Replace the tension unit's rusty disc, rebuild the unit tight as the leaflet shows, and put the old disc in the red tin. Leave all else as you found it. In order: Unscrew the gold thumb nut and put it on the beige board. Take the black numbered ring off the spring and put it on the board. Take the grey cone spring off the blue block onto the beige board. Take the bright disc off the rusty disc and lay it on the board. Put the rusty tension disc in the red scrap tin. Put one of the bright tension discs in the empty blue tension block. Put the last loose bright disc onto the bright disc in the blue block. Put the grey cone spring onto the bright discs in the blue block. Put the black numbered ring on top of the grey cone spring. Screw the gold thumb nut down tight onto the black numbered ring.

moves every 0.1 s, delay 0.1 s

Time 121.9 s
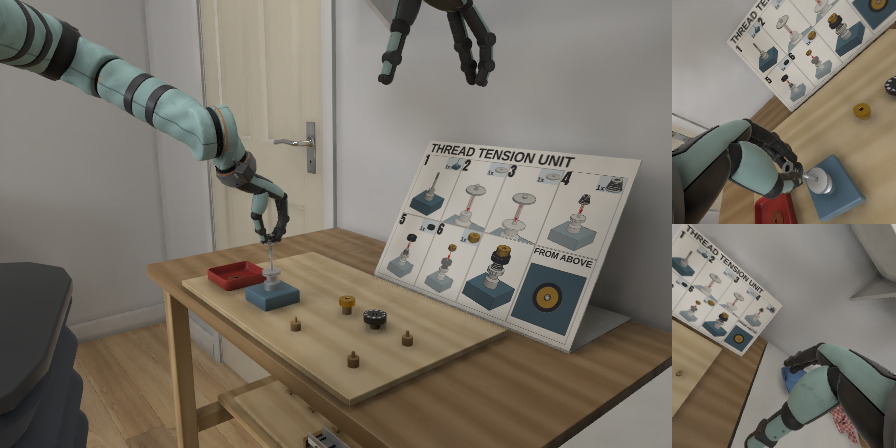C514 R522498388499600500594501534081t513490603i518589604m503589605e498436307 L470560471499600498433498426012t512473604i520450606m505448605e388485470

L499499499
L499502498
L499504498
L499503498
L499503498
L499503498
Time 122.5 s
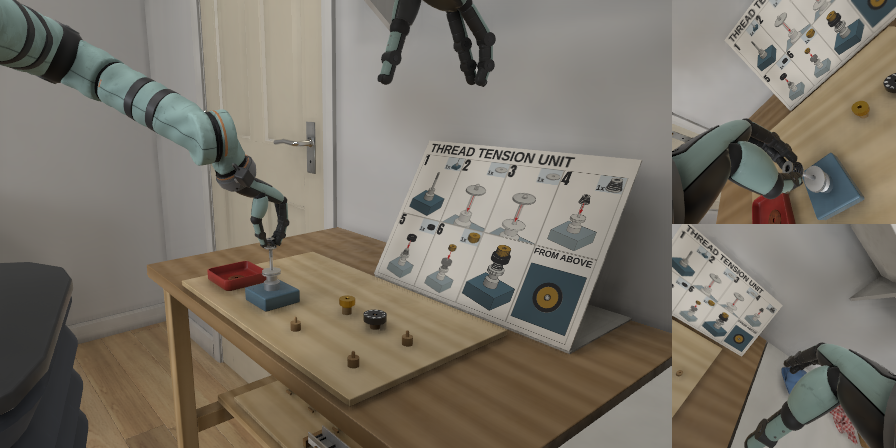C514 R522498388499600500594501534081t513490603i518589604m503589605e498436307 L470562471499600498433498426012t512473604i520450606m505448605e389487470

L499504498
L499504499
L499503499
L499502499
L499502499
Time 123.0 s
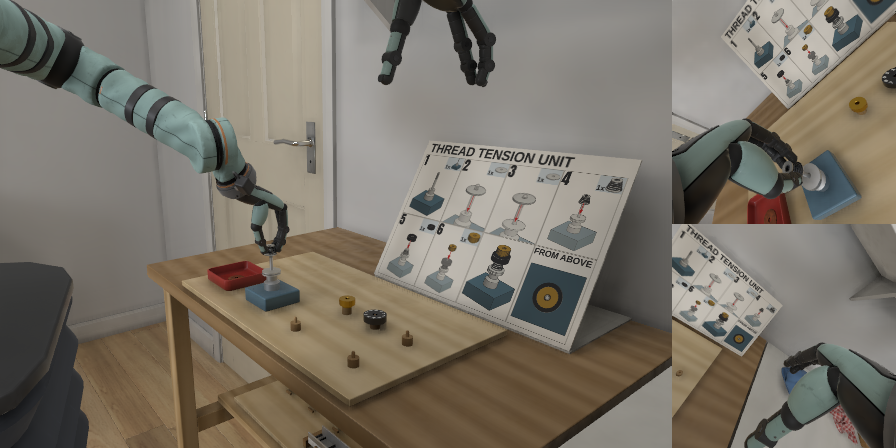C514 R522498388499600500594501534081t513490603i518589604m503589605e498436307 L469565471499600498433498426012t512473604i520450606m505448605e389489470

L499503499
L499503498
L499503498
L499503499
L499503498
